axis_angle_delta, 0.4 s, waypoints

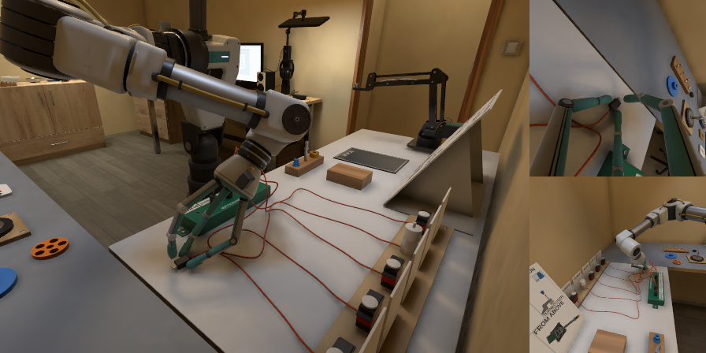R 453 -416 22, -17 -66 -73, -93 -14 35, 27, tips 0 -20 200, 17 10 199, -17 10 200. Camera 822 -641 358, -58 71 -40, 77 64 1

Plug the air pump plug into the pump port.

position: 0.0 1.2 1.1; rotation: 0.32 -0.15 -0.93 8.8; gripper: 2.7; thumb: 0.0 0.1 0.0; index: 0.0 0.0 0.0; middle: 0.0 0.0 0.0
